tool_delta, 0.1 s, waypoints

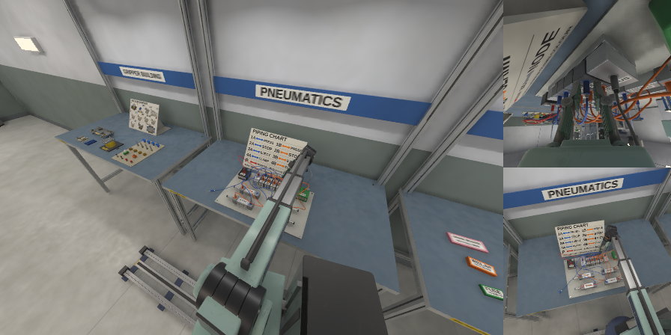R 217 772 800, -55 82 -14, 26 0 -97, 22. Base. Camera 851, 0 65 76, 100 0 0

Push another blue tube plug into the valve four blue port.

R501500501500500500503 B500500500
